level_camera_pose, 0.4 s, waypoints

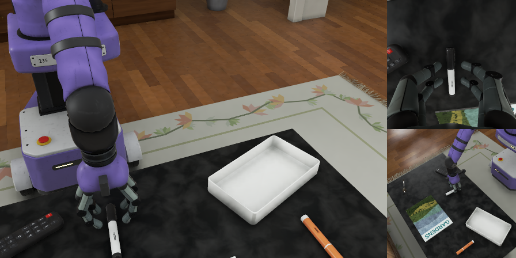R -162 584 505, 0 100 1, 97 0 26, 38, tips 18 -27 147, 18 27 147, -18 27 147, -18 -27 147. Camera 624, 0 60 80, 100 0 0
R459646376500600501597500526038t500500500i500500500m500500500r500500500

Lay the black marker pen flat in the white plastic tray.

R461652370500600500597500526038
